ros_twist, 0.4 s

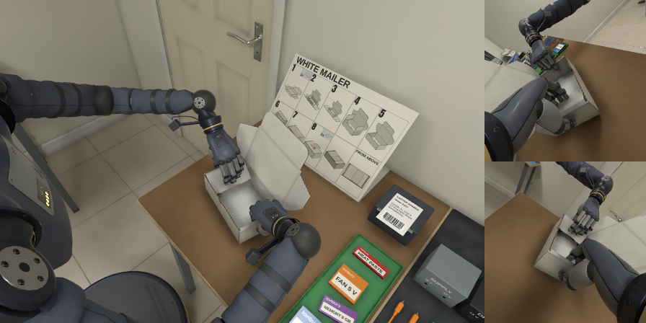R 511 -156 846, 4 25 -97, 9 96 25, 0, tips 15 36 122, 17 54 123, 6 47 64, -10 43 56, -22 42 51. L 518 34 861, -1 -15 -99, 5 99 -15, 43, tips 15 -16 124, 21 -74 125, 4 -76 125, -13 -72 122, -28 -74 109. Base. Camera 245 -478 1569, 37 55 -75, 84 -55 1

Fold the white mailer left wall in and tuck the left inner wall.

right_twist: {linear: {x: 0.000, y: 0.000, z: 0.000}, angular: {x: 0.00, y: 0.00, z: 0.00}}
right_gripper: {position: 0.000}
right_thumb: {thumb_x: 0.000, thumb_y: 0.000, thumb_z: 0.000}
right_index: {index_x: 0.000, index_y: 0.000, index_z: 0.000}
right_middle: {middle_x: 0.000, middle_y: 0.000, middle_z: 0.000}
right_ring: {ring_x: 0.000, ring_y: 0.000, ring_z: 0.000}
right_little: {little_x: 0.000, little_y: 0.000, little_z: 0.000}
left_twist: {linear: {x: 0.003, y: 0.014, z: -0.028}, angular: {x: 0.53, y: -0.04, z: 0.01}}
left_gripper: {position: 0.024}
left_thumb: {thumb_x: 0.003, thumb_y: -0.019, thumb_z: -0.003}
left_index: {index_x: 0.000, index_y: 0.016, index_z: -0.003}
left_middle: {middle_x: 0.000, middle_y: 0.012, middle_z: -0.001}
left_ring: {ring_x: 0.000, ring_y: 0.006, ring_z: 0.000}
left_little: {little_x: 0.000, little_y: 0.006, little_z: 0.000}
cmd_vel: {linear: {x: 0.000, y: 0.000}, angular: {z: 0.000}}
